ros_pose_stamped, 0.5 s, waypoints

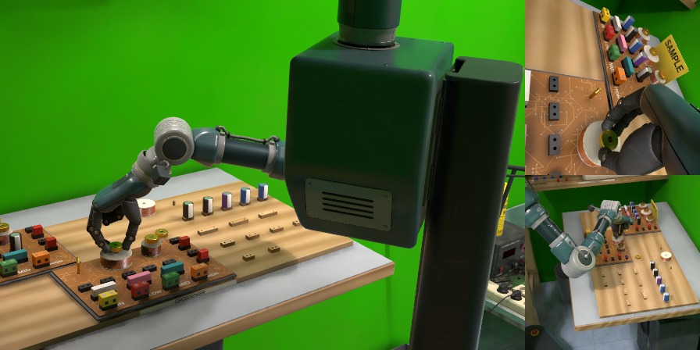R 522 -198 61, 0 0 -100, 91 42 0, 18, tips 13 30 124, 24 62 125, 6 63 125, -10 43 56, -22 42 51. Base. Camera -150 931 705, 31 -88 -36, -94 -35 4
pose: {position: {x: 0.5216, y: -0.1977, z: 0.0607}, orientation: {x: -0.541, y: -0.841, z: 0.001, w: 0.001}}
gripper: {position: 0.0183}
thumb: {thumb_x: 0.0134, thumb_y: 0.0296, thumb_z: 0.1237}
index: {index_x: 0.0237, index_y: 0.0624, index_z: 0.1250}
middle: {middle_x: 0.0063, middle_y: 0.0633, middle_z: 0.1246}
ring: {ring_x: -0.0099, ring_y: 0.0432, ring_z: 0.0561}
little: {little_x: -0.0222, little_y: 0.0417, little_z: 0.0506}
base: {forward: 0.0000, left: 0.0000, turn_left: 0.000}

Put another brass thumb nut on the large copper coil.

pose: {position: {x: 0.5218, y: -0.1981, z: 0.0601}, orientation: {x: -0.895, y: -0.447, z: -0.001, w: -0.002}}
gripper: {position: 0.0033}
thumb: {thumb_x: 0.0180, thumb_y: 0.0428, thumb_z: 0.1197}
index: {index_x: 0.0232, index_y: 0.0596, index_z: 0.1243}
middle: {middle_x: 0.0061, middle_y: 0.0575, middle_z: 0.1227}
ring: {ring_x: -0.0101, ring_y: 0.0425, ring_z: 0.0564}
little: {little_x: -0.0217, little_y: 0.0417, little_z: 0.0510}
base: {forward: -0.0001, left: 0.0000, turn_left: 0.000}
